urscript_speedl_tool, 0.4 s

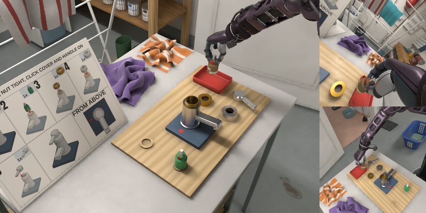R 184 658 878, 0 100 -1, -72 1 70, 16, tips 13 23 104, 20 52 106, 5 52 105, -9 35 47, -18 35 42. Base. Camera 1683, 1 71 71, 100 -1 0

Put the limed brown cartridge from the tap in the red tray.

speedl(in_tool([-0.110, 0.039, 0.107, 0.01, 0.00, 0.12]), a=5)
rq_move(251)
set_thumb([0.000, 0.000, 0.000])
set_index([0.000, 0.000, 0.000])
set_middle([0.000, -0.002, -0.002])
set_ring([0.001, 0.002, 0.000])
set_little([0.000, 0.000, 0.000])
set_base([0.000, 0.000, 0.000])
